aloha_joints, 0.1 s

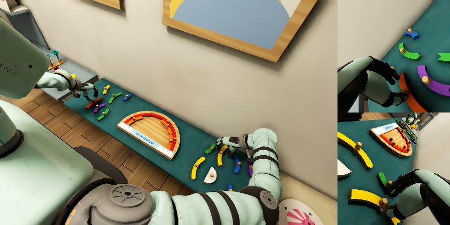R joints 55 62 -55 57 146 -87 -67, 531 -373 44, 0 0 -100, 9 100 0, 27, tips 13 20 105, 20 59 106, 5 59 105. L joints 5 75 -18 123 56 -63 66, 416 359 50, 0 -1 -100, -100 1 0, 27, tips 13 -20 105, 20 -59 105, 5 -59 105. Torso joints 236. Base. Camera 70 -300 707, 58 29 -76, 53 -85 8
[0.084, 1.314, -0.315, 2.152, 0.971, -1.095, 1.151, 0.33, 0.013, -0.020, 0.105, 0.020, -0.059, 0.105, 0.005, -0.059, 0.105, 0.965, 1.090, -0.957, 0.998, 2.545, -1.514, -1.165, 0.33, 0.013, 0.020, 0.105, 0.020, 0.059, 0.106, 0.005, 0.059, 0.105, 0.236, 0.000, 0.000, 0.000]

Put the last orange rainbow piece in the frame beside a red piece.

[0.061, 1.324, -0.306, 2.139, 0.963, -1.073, 1.144, 0.33, 0.013, -0.019, 0.105, 0.020, -0.059, 0.105, 0.005, -0.059, 0.105, 0.966, 1.090, -0.957, 0.998, 2.544, -1.514, -1.165, 0.33, 0.013, 0.020, 0.105, 0.019, 0.059, 0.106, 0.005, 0.058, 0.105, 0.236, 0.000, 0.000, 0.000]
